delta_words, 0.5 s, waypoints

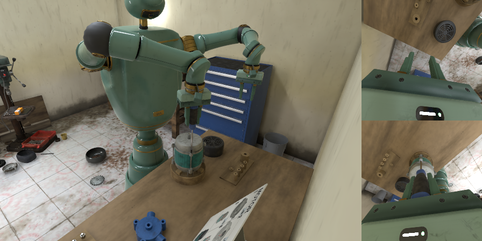R 48 370 694, -2 100 4, -95 -1 -30, 29. L 313 365 932, 0 100 0, -91 0 41, 40. Base. Camera 676, 1 47 88, 100 -1 0

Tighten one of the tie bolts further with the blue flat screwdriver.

R left 3 up 19 near 2 ccw 28 close 10 L right 0
